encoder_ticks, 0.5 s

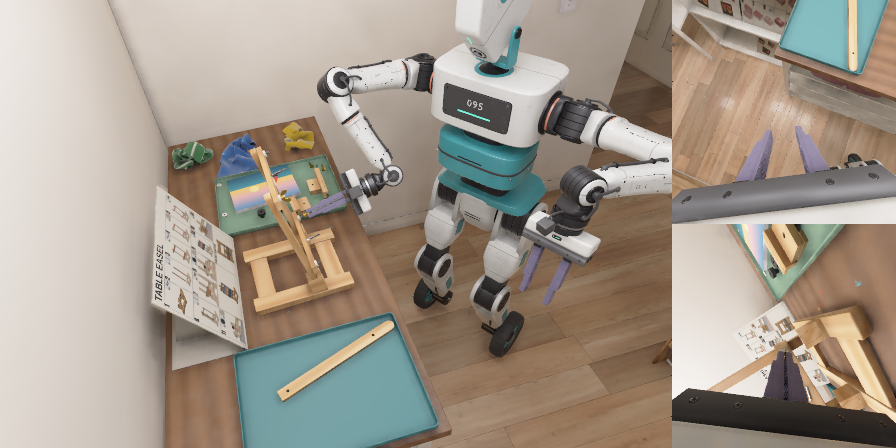R joints 104 20 -142 117 25 -102 -84, 561 -257 128, 85 -48 -22, 17 65 -74, 3. L joints 117 70 -105 103 94 -86 30, 490 381 208, 26 -1 -97, -4 -100 0, 42. Torso joints 380. Base. Camera 1194 553 1042, -48 -54 -69, -69 72 -9
3231,2273,434,3378,2330,888,1087,3,3383,2843,859,3217,3116,1070,2387,42,380,0,0,2048

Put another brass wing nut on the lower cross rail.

3206,2312,472,3373,2291,881,1039,4,3387,2841,861,3214,3119,1065,2386,42,377,0,0,2048
